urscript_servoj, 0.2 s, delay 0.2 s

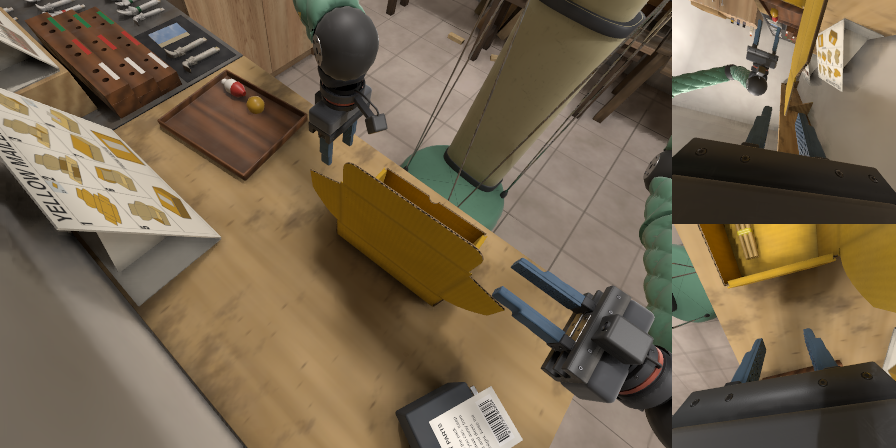R joints 64 32 -88 100 65 -82 -30, 716 -51 133, 0 0 -100, 99 17 0, 54. L joints 17 19 9 88 106 -93 111, 767 310 266, 13 -99 0, 99 13 -8, 34. Torso joints 890. Base. Camera 1007 244 612, -33 -32 -89, -76 65 5
servoj([1.1150, 0.5659, -1.5386, 1.7502, 1.1414, -1.4258, -0.5306]) # right
rq_move(130) # right
servoj([0.2914, 0.3260, 0.1600, 1.5292, 1.8542, -1.6151, 1.9431]) # left
rq_move(176) # left
set_torso([0.890])
set_base([0.000, 0.000, 0.0000])

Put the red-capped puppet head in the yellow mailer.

servoj([1.1115, 0.7200, -1.5268, 1.7865, 1.1657, -1.3899, -0.6433]) # right
servoj([0.2920, 0.3262, 0.1600, 1.5273, 1.8547, -1.6159, 1.9423]) # left
set_base([0.000, 0.000, -0.0002])
